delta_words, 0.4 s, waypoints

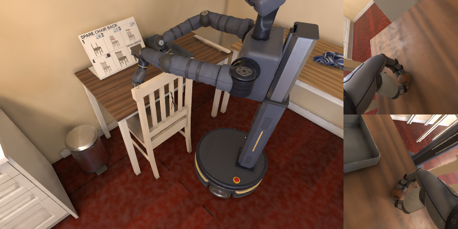R -20 858 1211, -19 98 6, 94 20 -26, 23, tips 15 28 124, 23 66 125, 6 66 125, -10 43 56, -22 42 51. L -221 858 1036, 13 98 15, 64 -20 74, 23, tips 15 -28 124, 24 -67 125, 6 -66 124, -10 -43 56, -22 -42 51. Base. Camera 1641, -2 74 67, 100 2 0

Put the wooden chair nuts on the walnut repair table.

R left 1 down 2 away 1 tipaway 0 open 4t500498500i500502500m500502500r500499500l500500500 L right 2 down 1 tipaway 0 open 4t501503500i500497500m500498500r500500500l501501500 B500500500
